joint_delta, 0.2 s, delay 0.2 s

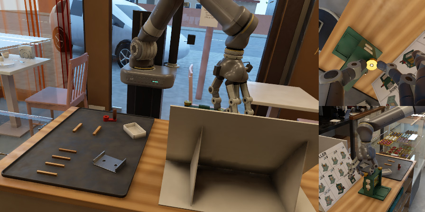R joints -49 32 -14 83 -14 78 -24, 531 388 166, 0 0 -100, 82 58 0, 21, tips 0 -24 175, 30 97 176, 0 21 178, -30 98 175. Torso joints 756. Base. Camera 1291 245 464, -91 -10 -39, -14 99 9

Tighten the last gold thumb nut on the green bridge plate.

R414517374500569513947485t500508497i500498500m500487495r500496501 T499 B500500500
